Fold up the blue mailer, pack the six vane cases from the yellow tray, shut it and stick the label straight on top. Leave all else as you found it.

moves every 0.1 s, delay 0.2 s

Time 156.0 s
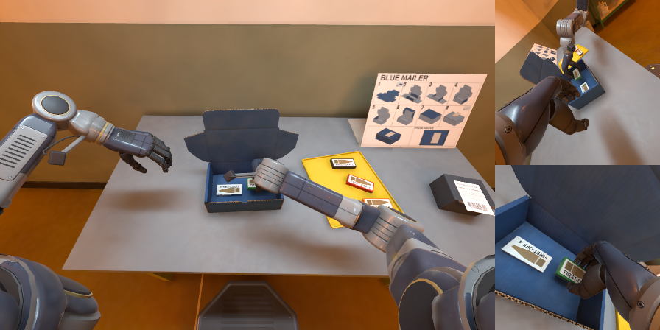C553 R507653342500600500495500600038t515518624i521572625m503572625r487571622l472567609e580614283 L431614331514599500401514498051t515486624i521420625m504419625r488419622l472417609e377581262 E500553

R501507499
R501501499
hold
hold
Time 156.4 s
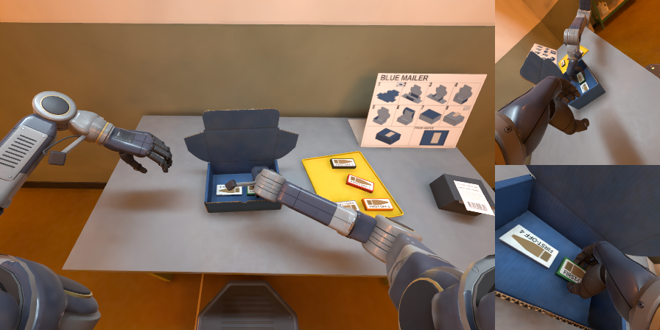C553 R507659342500600500495500600038t515518624i521572625m503572625r487571622l472567609e580616281 L431614331514599500401514498051t515486624i521420625m504419625r488419622l472417609e377581262 E500553

hold
hold
R502499499
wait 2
R501499499
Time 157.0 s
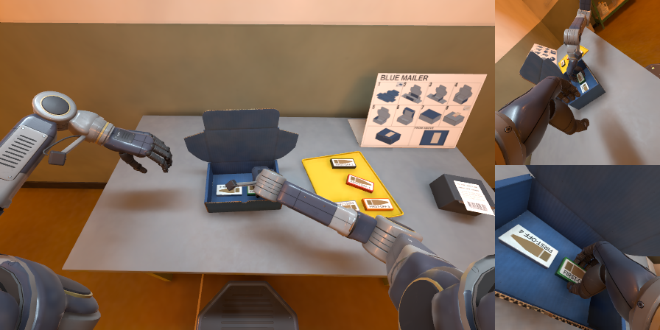C553 R508659342500600500495500600038t515518624i521572625m503572625r487571622l472567609e581616281 L431614331514599500401514498051t515486624i521420625m504419625r488419622l472417609e377581262 E500553

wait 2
Rt500512498i500493499m501496499r500499500
Rt500499500i500499500m500499500r500499500
Rt500499500i500502500m500502500r500502500l500502500
Rt500498500i500503500m499503500r500503500l500503500
Rt500498500i500504500m500504500r500505500l500505500
Rt500493500i500508500m500508500r500509500l500512500
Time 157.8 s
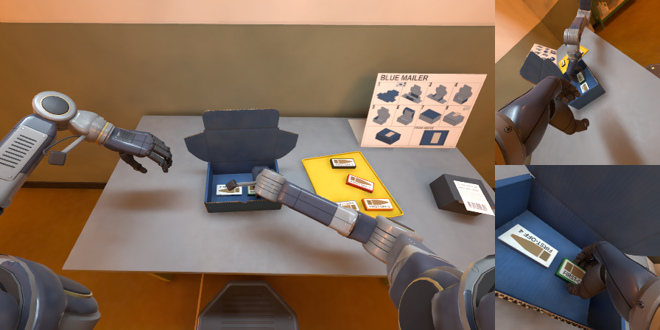C553 R508659342500600500495500600043t515515624i521574626m504573625r487573622l472569609e581616281 L431614331514599500401514498051t515486624i521420625m504419625r488419622l472417609e377581262 E500553

Rt500487500i500515500m500515500r500514500l499522499
Ri500515500m500515500r500515500l500520498
hold
Rl501503499
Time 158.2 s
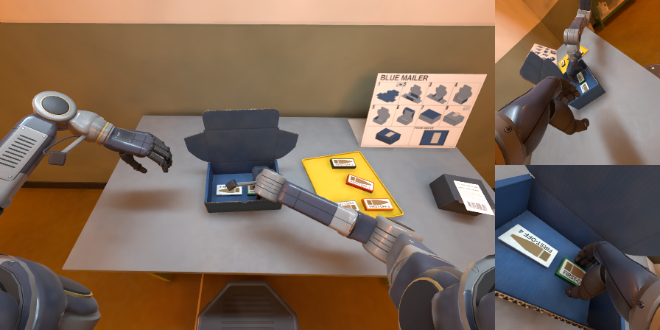C553 R508659342500600500495500600068t515504624i521588626m503588625r487587622l472590609e581616281 L431614331514599500401514498051t515486624i521420625m504419625r488419622l472417609e377581262 E500553

Rl501500500
hold
R501499499
R501496499
R501483500l499500500e501493509
R500462500e501486517
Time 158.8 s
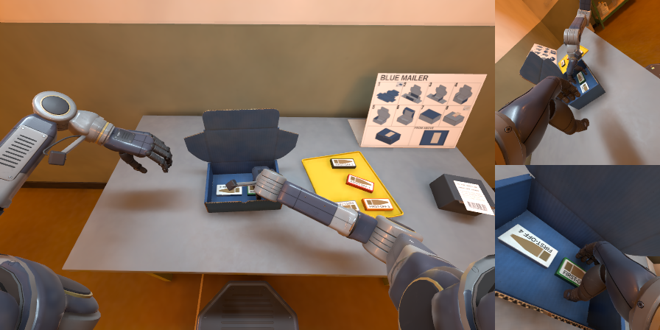C553 R508659342500600500495500600075t515502624i521592626m503592625r487592622l473593608e581616281 L431614331514599500401514498051t515486624i521420625m504419625r488419622l472417609e377581262 E500553

R501448498e501483520
R504445497e500482520
R515455491500499499500
R532474482500499498500l501500500
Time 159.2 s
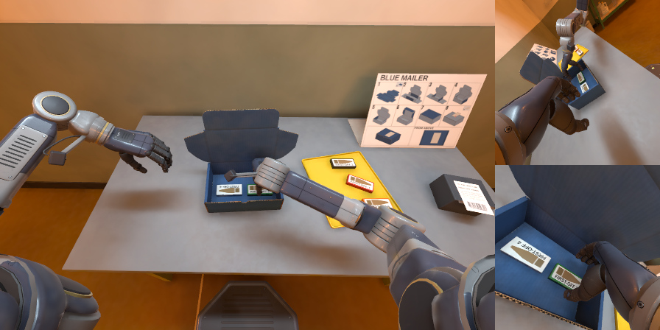C553 R508642342500600501495499600075t515502624i521592626m503592625r487592622l472593608e581609288 L431614331514599500401514498051t515486624i521420625m504419625r488419622l472417609e377581262 E500553

R545489475500500498500e531503471
R549496472500500498500e535504461
R549499472500499497500e535502455
R549500474500499497500e533499449
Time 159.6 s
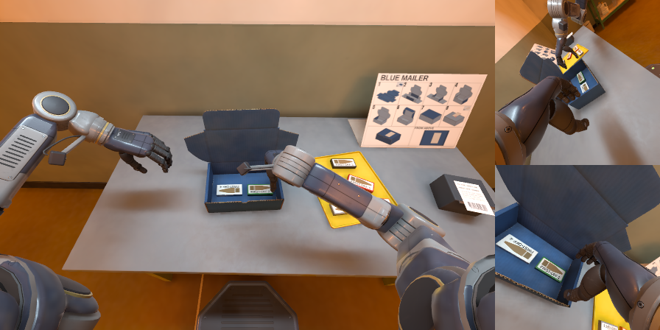C553 R523631334502600501495499600075t515502624i521592626m503592625r487592622l473593608e594609278 L432614331514599500401514498051t515486624i521420625m504419625r488419622l472417609e377581262 E500553

R551500477500499496500e531494446
R552500481500498495500e529489446
R553501487501498494500e525484448
R553505494501498493500e521480453
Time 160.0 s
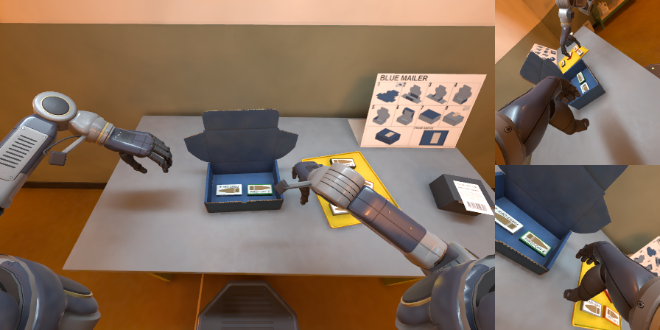C553 R545631323507600502493498600075t515502624i521592626m503592625r487592622l473593608e607607254 L431614331514599500401514498051t515486624i521420625m504419625r488419622l472417609e377581262 E500553

R551512499501498493500
R549522501501498494500
R546530502501499496500
R542534501e501489471
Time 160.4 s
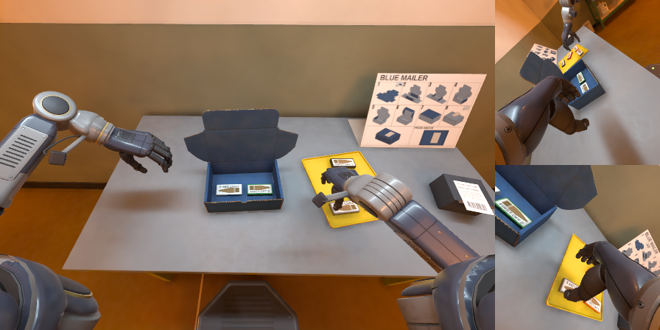C553 R568635322517598504489498599075t515502624i521592626m503592625r487592622l473593608e614599234 L431614331514599500401514498051t515486624i521420625m504419625r488419622l472417609e377581262 E500553

R531528500500500499500e504487484
R515513499e503492495
Re501498500
hold
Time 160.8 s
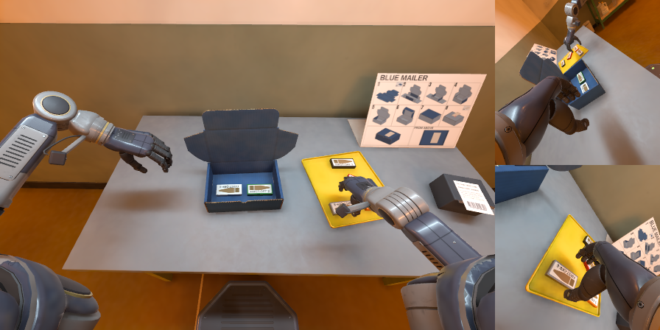C553 R583648323520598504488498599075t515502624i521592626m503592625r487592622l473593608e615595226 L431614331514599500401514498051t515486624i521420625m504419625r488419622l472417609e377581262 E500553

hold
hold
hold
R499500500
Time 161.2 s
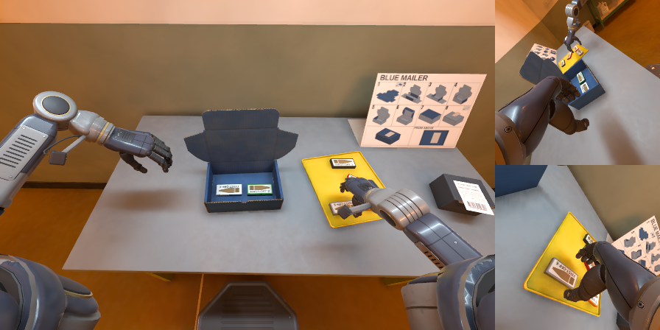C553 R583648322520598505489498599075t515502624i521592626m503592625r487592622l473593608e615595225 L431614331514599500401514498051t515486624i521420625m504419625r488419622l472417609e377581262 E500553

hold
hold
hold
R498513499t500509500i500493500m501492500r500492500l500488501e503497504
R497526499t500512500i500489500m501488500r500488500l500484501e502499505
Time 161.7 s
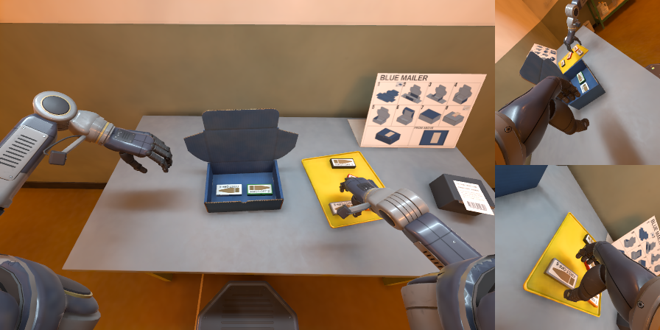C553 R583648323520598505489498599075t515502624i521592626m503592625r487592622l473593608e615595226 L431614331514599500401514498051t515486624i521420625m504419625r488419622l472417609e377581262 E500553

R498527499t500512500i500489500m500488500r500488500l500486501e501500505
R499521499t500511500i500489500m500488500r500488500l499489500e502498506
R500512499t500510500i500488500m500488500r500488500l500495500e502498504
Rt500509500i500489500m500495500r500495500l500496500e501500502
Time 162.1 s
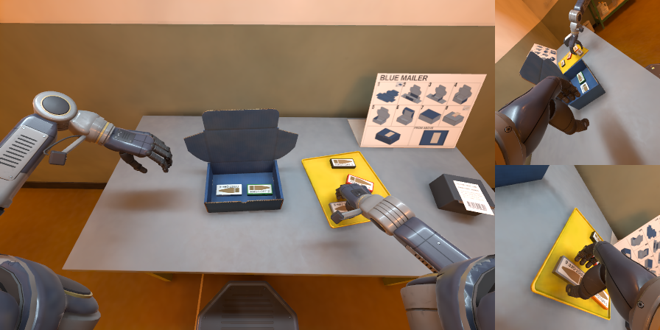C553 R582658323520598505488498599048t515515624i521579626m504578625r487578622l473575609e616595228 L431614331514599500401514498051t515486624i521420625m504419625r488419622l472417609e377581262 E500553

Rt500497500m500502500r500495500
Rt501507499i499496499m500498499r500499500l500497500
Rt502517497i499493498m500494499r500497499
Rt502526494i499490497m500492498r500497499
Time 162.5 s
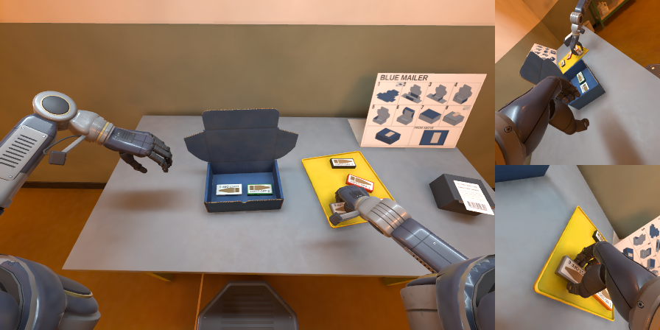C553 R582659323520598505489498599042t515516625i521572626m504574626r487571622l473571609e616594228 L431614331514599500401514498051t515486624i521420625m504419625r488419622l472417609e377581262 E500553

Rt502523494
Rt501524494i500486497m500491498l500498500
R500496499
R499480499l500498500
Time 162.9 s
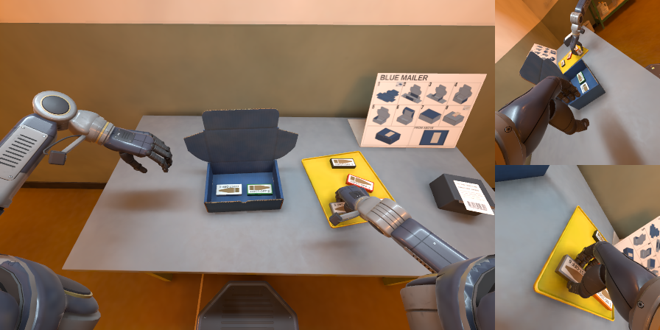C553 R582659323520598505488498599038t516520624i521573626m504573625r487571621l473569609e616594228 L431614331514599500401514498051t515486624i521420625m504419625r488419622l472417609e377581262 E500553

R497462499
R486455499
R474457498e506493521
R463463497500501499500e503502532
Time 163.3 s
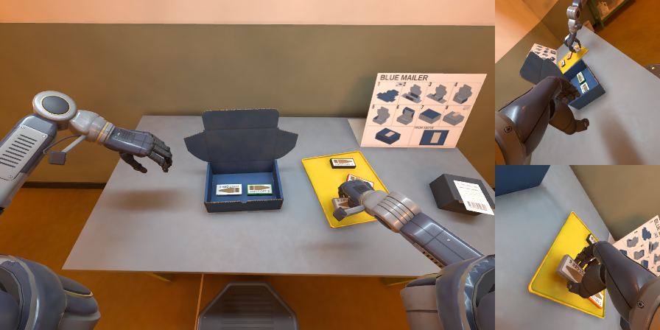C553 R580646323520598505488497599038t516519624i521573626m504573626r487569621l472567609e619589230 L431614331514599500401514498051t515486624i521420625m504419625r488419622l472417609e377581262 E500553

R456469497e498510543
R450478497500502500500e490517555
R447487498500502500500
R446494501500502500500
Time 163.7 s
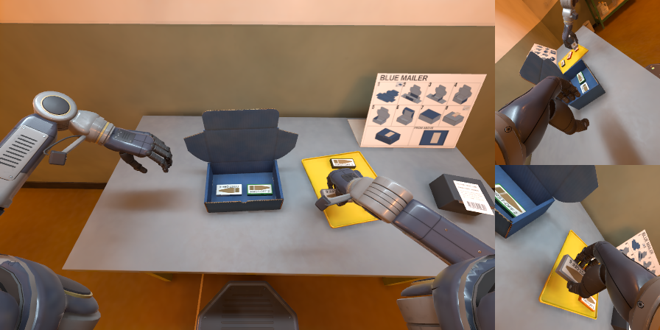C553 R561632322521598505490497599038t515519624i521573626m504573626r487569621l472567609e618593248 L431614331514599500401514498051t515486624i521420625m504419625r488419622l472417609e377581262 E500553

R446499505500502500500
R446500509e455516562
R446500511500501500500t499523495m501490497e453509558
R446500513e450505550
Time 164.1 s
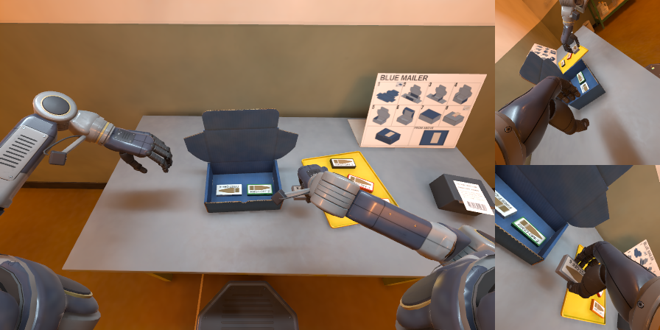C553 R537631324521598504493497600038t515519624i521573626m504573626r487569621l472567609e602602276 L431614331514599500401514498051t515486624i521420625m504419625r488419622l472417609e377581262 E500553

R446500514e449502542
R446500514e449498536
R447500514e449495530
R447500515e450492526
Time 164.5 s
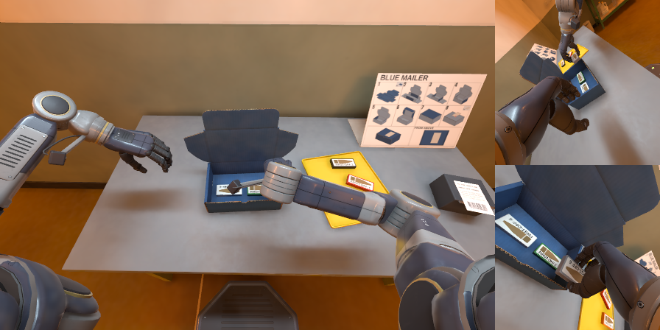C553 R514631330521598503494498600038t514519624i521572626m504573626r487569621l472567609e580603295 L431614331514599500401514498051t515486624i521420625m504419625r488419622l472417609e377581262 E500553

R447500515501500500500t501524494e450490522
R448501515e450489516
R451505514500500501500e455490510
R466520509e471499502
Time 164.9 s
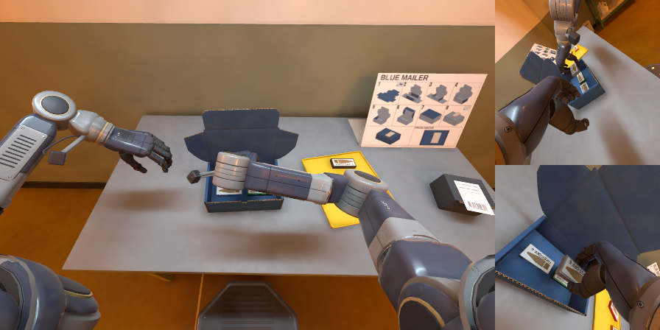C553 R490632337522598503495498600038t514519624i521572626m504573626r487569621l472567609e558599305 L432614331514599500401514498051t515486624i521420625m504419625r488419622l472417609e377581262 E500553

R483537505501500501500e487509494
R495544502e497515490
R500542500e501515490
R501531499e502511493
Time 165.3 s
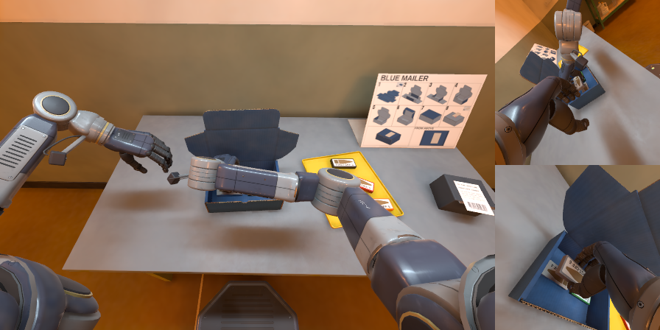C553 R480646340521598503496498600038t514519624i521572626m504573626r487569621l472567609e549602303 L432614331514599500401514498051t515486624i521420625m504419625r488419622l472417609e378581262 E500553

R501517499
R501507499
Rt502524494
Rm500490496r500500501
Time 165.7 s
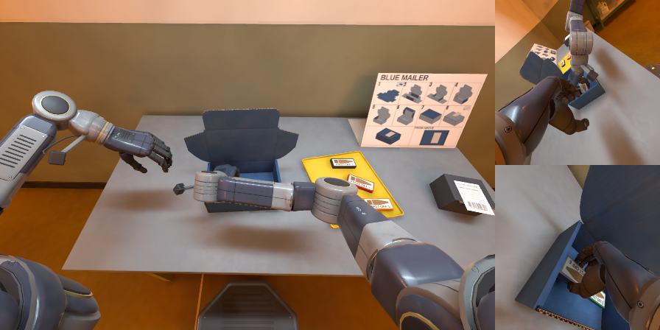C553 R480655340521598504495497600038t514519624i521572626m504573626r487569621l472567609e549605301 L432614331514599500401514498051t515486624i521420625m504419625r488419622l472417609e377580262 E500553

R502500499
Rt501518496i500490498m500493497
Rt500506499i500497499m500498499r500501500
Rt500499500i500501500m500501500l500501500
Rt500498500i500502500m500502500r500503500l500503500
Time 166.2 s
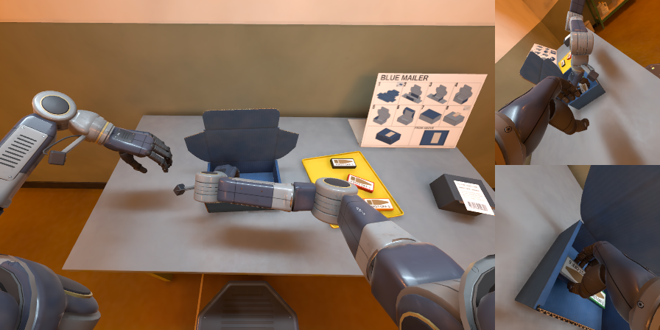C553 R480655340521598504495497600039t515518624i521572626m504573626r487569621l472567609e549605301 L432614331514599500401514498051t515486624i521420625m504419625r488419622l472417609e378581262 E500553

R501500499t500497500i500503500m500503500r500504500l500504500
Rt500496500i500504500m500504500r500505500l500505500
Rt500490500i500511500m500511500r500514500l500518500
Rt500487500i500516500m500515500r500519501l499522499
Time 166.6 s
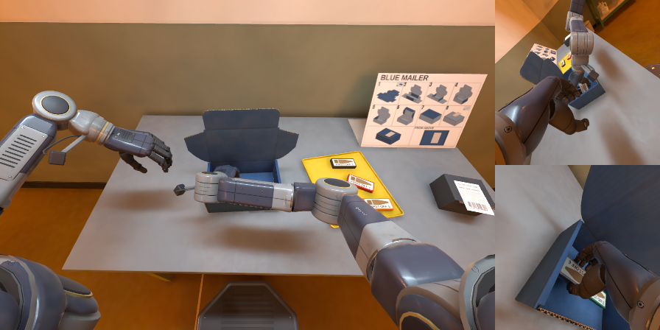C553 R480655340521598504495497600046t514515624i521576626m504576626r487573621l472571609e549605301 L432614331514599500401514498051t515486624i521420625m504419625r488419622l472417609e377581262 E500553

Rl500517498
hold
Ri500501500
hold
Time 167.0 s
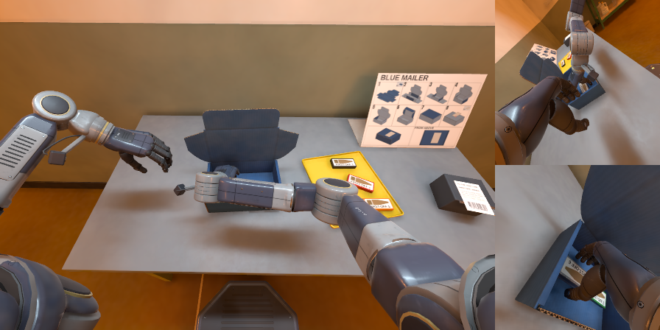C553 R480655340521598504495497600074t514502624i521592626m504591626r487592622l472593608e550605301 L432614331514599500401514498051t515486624i521420625m504419625r488419622l472417609e377581262 E500553

hold
Rt501500500
R501496499
R501477499
R501457500
R505449500e501481512
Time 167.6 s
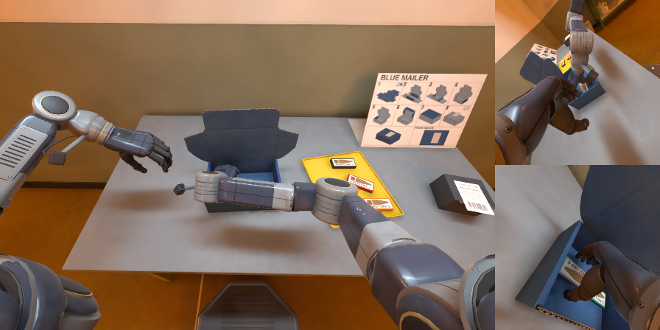C553 R480651340521598504495497600074t515502624i521591626m504591626r487592622l472593608e550604302 L432614331514599500401514498051t515486624i521420625m504419625r488419622l472417609e377580262 E500553

R512452499e507481512
R528469499
R544486499500500501500
R553496500499500502500
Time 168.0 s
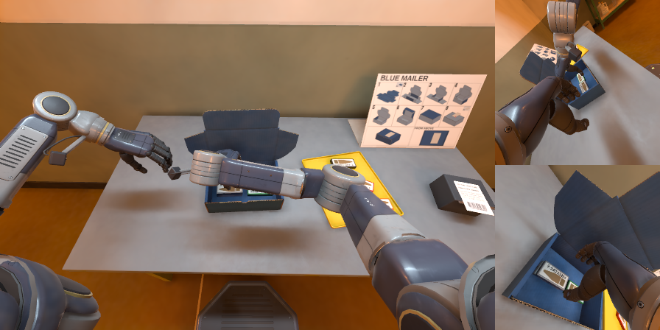C553 R486632340521598504495497600074t515502624i521591626m504591626r487592622l472593608e555598306 L432614331514599500401514498051t515486624i521420625m504419625r488419622l472417609e378581262 E500553

R555498500e550507483
R554499499500501501500e548504480
R553499499500501501500e546505476
R552500499e544506471
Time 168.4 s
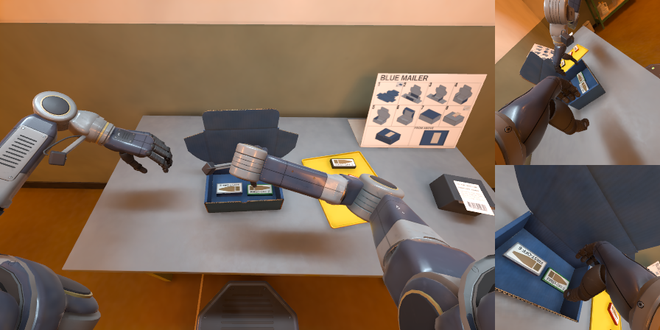C553 R509631341518598504495497600074t515502624i521591626m504591626r487592622l472593608e576602298 L432614331514599500401514498051t515486624i521420625m504419625r488419622l472417609e377581262 E500553

R553499500499500501500e542503467
R553499501499500502500e540501464
R553500502e536500463
R553500505500501502500e531498463
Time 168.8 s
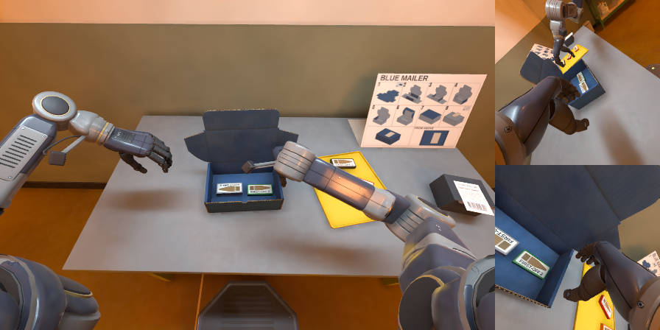C553 R532631341516599503496498600074t515502624i521591626m504591626r487592622l472593608e595603283 L431614331514599500401514498051t515486624i521420625m504419625r488419622l472417609e377581262 E500553

R552499510500501503500e526496465
R551499515500501503500e520495471
R550499520500501503500e515494479
R548499525499501504500e511493487
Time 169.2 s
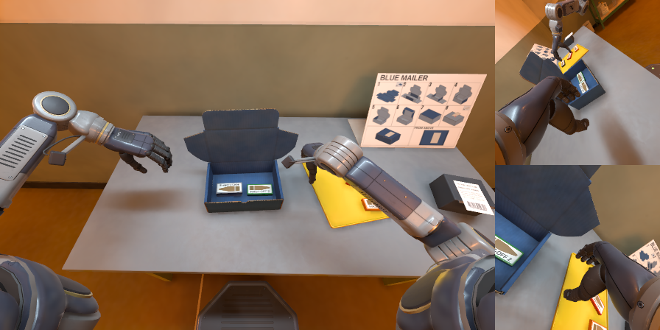C553 R554631346512599502497498600074t515502624i521591626m504591626r487592622l472593608e607602268 L431614331514599500401514498051t515486624i521420625m504419625r488419622l472417609e377581262 E500553

R545501527499501505500e508492494
R544504528500501505500e506492498
R543509527500501504500e503495501
R541516525500501503500e500498503
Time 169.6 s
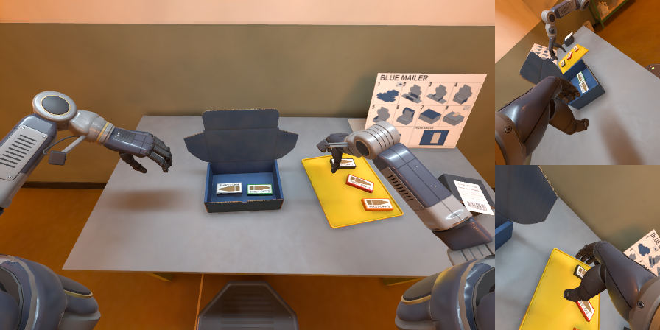C553 R574632358505600500498500600074t515502624i521591626m504591626r487592622l472593608e611599264 L431614331514599500401514498051t515486624i521420625m504419625r488419622l472417609e377581262 E500553

R538524524500501503500e498500506
R535530523e495502508
R531531520501501501500e493503510
R518520511
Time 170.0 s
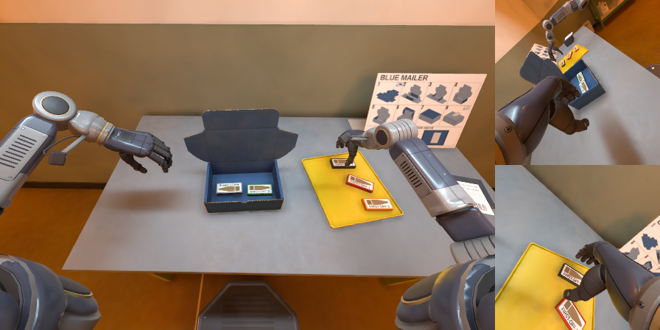C553 R591642369501600499499501600074t515502624i521591626m504591626r487592622l472593608e610598267 L431614331514599500401514498051t515486624i521420625m504419625r488419622l472417609e377581262 E500553

R505507502
hold
hold
hold
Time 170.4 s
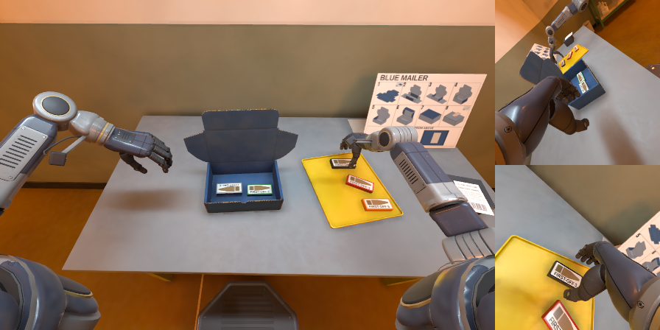C553 R596647372500600500500500600074t515502624i521591626m504591626r487592622l472593608e609599268 L431614331514599500401514498051t515486624i521420625m504419625r488419622l472417609e377581262 E500553

hold
R499500499
R499500499
R499500499
hold
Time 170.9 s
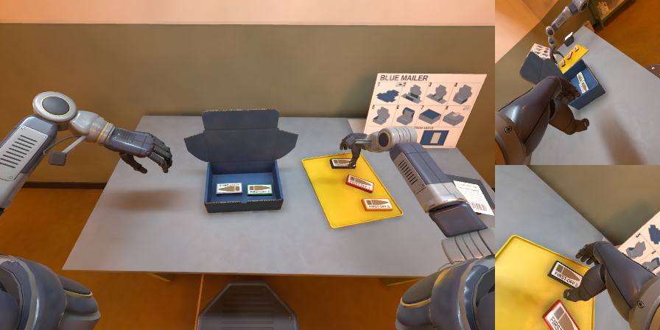C553 R596648372500600500500500600074t515502624i521591626m504591626r487592622l472593608e609599268 L431614331514599500401514498051t515486624i521420625m504419625r488419622l472417609e377581262 E500553

hold
hold
R499513499t500509500i500494500m500492500r500492500l500488501
R498525498t500512500i500490500m500488500r500489500l500485501
R498527498t500512500i500490500m500488500r500489500l500486501
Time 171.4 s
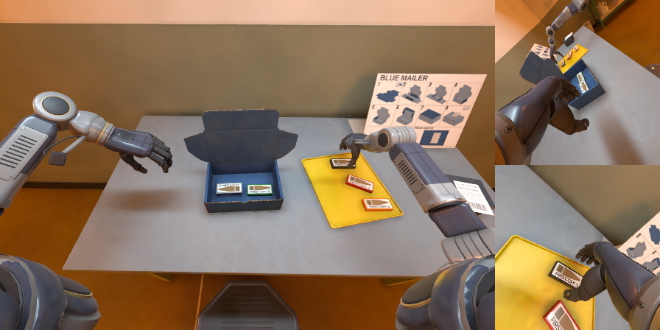C553 R596650372501600500500500600071t515503624i521590626m504590626r487590622l472590609e608600268 L431614331514599500401514498051t515486624i521420625m504419625r488419622l472417609e377581262 E500553

R499521499t500511500i500490500m500488500r500488500l500489500
R500512499500501500500t500510500i500489500m500488500r500488500l500494500
Rt500509500i500488500m500501500r500494500l500495500
Rt500497500i500493500r500494500
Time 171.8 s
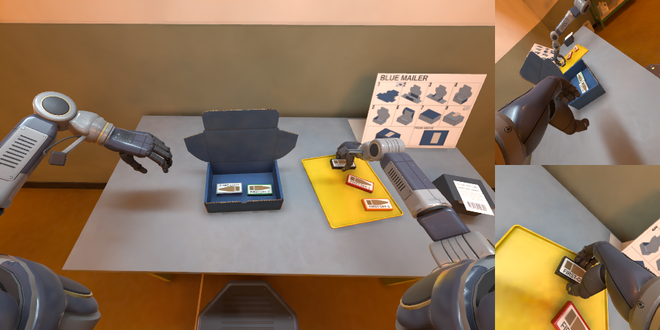C553 R595659372500600500500500600042t515518625i521576626m504574626r487574622l472573609e605604268 L431614331514599500401514498051t515486624i521420625m504419625r488419622l472417609e377581262 E500553

Rt500504499i499497499m500496499r500498499l500497500
Rt500514497i499494498m500491498r500497499
Rt501525495i499491498m500489498r501497499
Rt501525494i500489497r501497499
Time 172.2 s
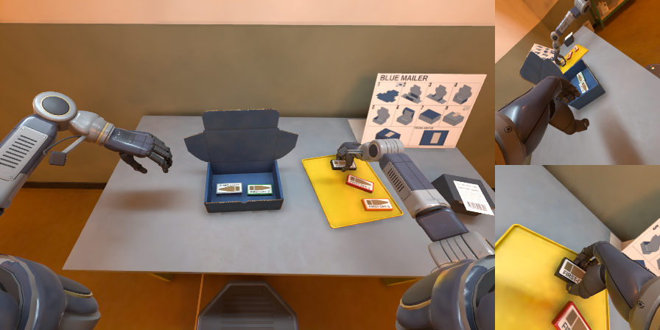C553 R595659372500600500500500600040t515517624i521572626m504572625r487572622l472570609e605604268 L431614331514599500401514498051t515486624i521420625m504419625r488419622l472417609e377581262 E500553

Ri500487497m500492498l500498500
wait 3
R500498499
hold
hold
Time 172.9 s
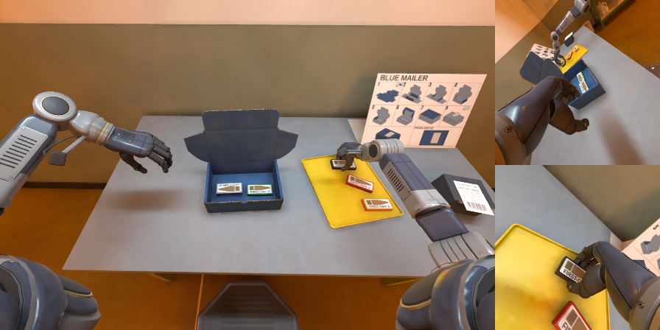C553 R595659372500600500500500600038t516519624i521572625m504572625r488572621l472568609e605604268 L431614331514599500401514498051t515486624i521420625m504419625r488419622l472417609e377581262 E500553

hold
R500481499e507491502
R498462498
R491455493
R482458486
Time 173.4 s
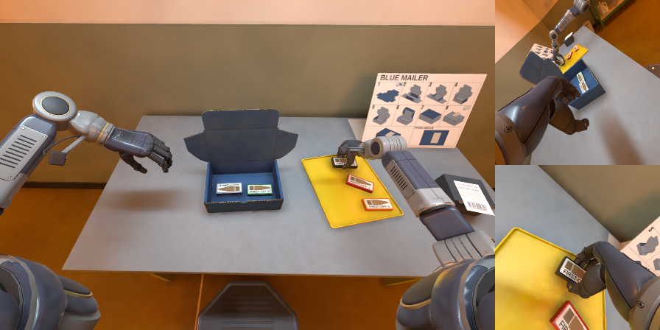C553 R595651371500600500500500600038t516519624i521572625m504572625r488572621l472568609e608601268 L431614331514599500401514498051t515486624i521420625m504419625r488419622l472417609e377581261 E500553

R472464480500499500500e507493494
R466470476e505495494
R461478473e502500495
R459486472499499500500
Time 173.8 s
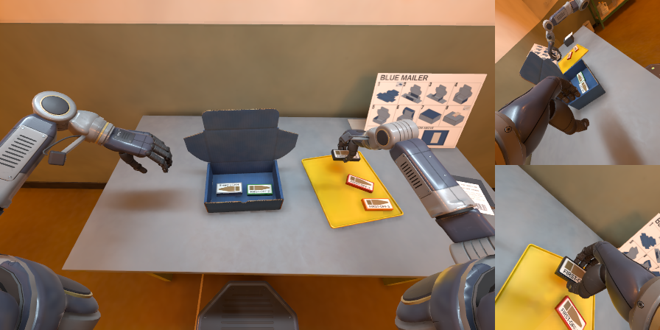C553 R584635364501600501500499600038t516519624i521572625m504572625r488572621l472568609e611598265 L431614331514599500401514498051t515486624i521420625m504419625r488419622l472417609e377581262 E500553

R457492471499498501500
R456496471
R455499472500499500500t499523494r500498500e493508503
R454499475500498500500
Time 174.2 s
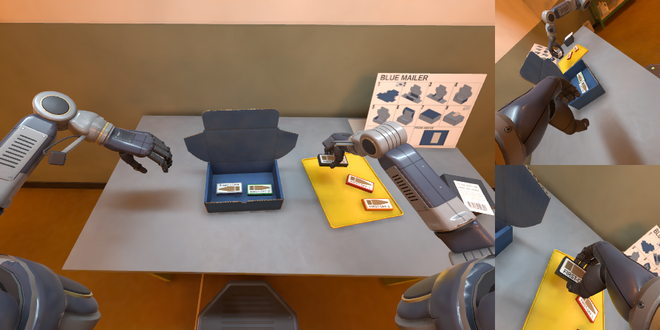C553 R565631351500600500498500600038t516519624i521572625m504572625r488572621l472568609e609602263 L431614331514599500401514498051t515486624i521420625m504419625r488419622l472417609e377581262 E500553

R452499479
R450500484499499500500
R449501490e480503533
R449500495500499500500e477500536
